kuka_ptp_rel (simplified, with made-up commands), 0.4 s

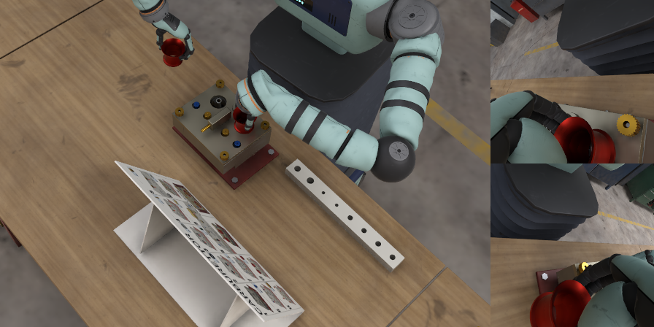R joints 50 65 -24 123 143 -113 -18, 372 -202 978, 14 -10 -98, -45 88 -15, 37, tips 13 15 104, 17 65 105, 3 64 105. L joints 78 46 -60 113 128 -90 -26, 382 33 942, 16 5 -99, 63 76 14, 37, tips 14 -14 104, 17 -64 105, 3 -62 105. Torso joints 221. Base. Camera 1057 512 2143, -42 -29 -86, -65 76 6

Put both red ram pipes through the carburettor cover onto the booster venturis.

R: PTP_REL {A1 0.02, A2 -0.02, A3 -0.03, A4 -0.05, A5 0.00, A6 -0.02, A7 -0.01}
R: GRIP(22.1)
L: PTP_REL {A1 -0.36, A2 0.10, A3 -0.01, A4 -0.02, A5 -0.21, A6 0.04, A7 -0.30}
L: GRIP(21.5)
L: SET_thumb({thumb_x -1.2, thumb_y -0.6, thumb_z -0.4})
